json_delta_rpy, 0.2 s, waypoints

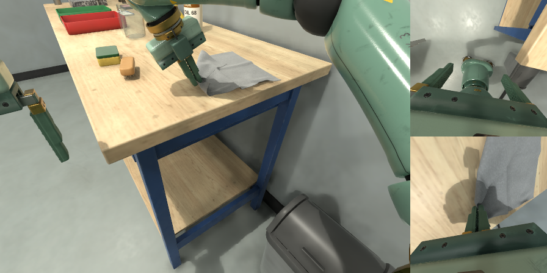R 649 -283 926, -7 -42 -91, -14 -90 42, 3. L 526 68 944, -13 0 -99, 0 -100 0, 110. Camera 259 -47 1135, 63 -42 -65, -56 -83 0

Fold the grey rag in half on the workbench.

{"right": {"position": {"x": 0.8, "y": 3.7, "z": -4.8}, "rotation": {"roll": 0.1, "pitch": 0.0, "yaw": 0.1}, "grip": 0.05}, "left": {"position": {"x": 0.2, "y": 0.0, "z": 0.1}, "rotation": {"roll": 0.0, "pitch": -0.2, "yaw": 0.0}}}
